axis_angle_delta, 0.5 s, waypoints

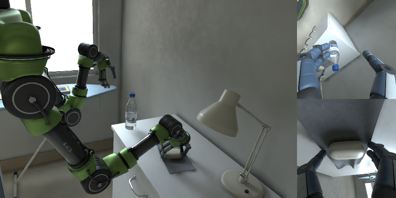R 666 -98 975, 10 39 -91, -97 24 -1, 102, tips 0 -60 145, 12 59 147, -12 59 147. L 499 360 1203, 38 0 -92, 69 66 29, 81, tips 0 50 145, 12 -48 146, -12 -49 147. Camera 90 -843 1633, 45 81 -39, 89 -45 8

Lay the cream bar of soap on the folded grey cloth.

right position: -0.6 -2.0 4.4; rotation: -0.27 0.30 0.92 1.0; gripper: 10.3; thumb: 0.0 -0.1 0.1; index: 0.0 0.1 0.0; middle: 0.0 0.1 0.0
left position: 0.1 0.1 -0.1; rotation: 0.57 0.19 -0.80 0.8; gripper: 8.1; thumb: 0.0 0.0 0.0; index: 0.0 0.0 0.0; middle: 0.0 0.0 0.0
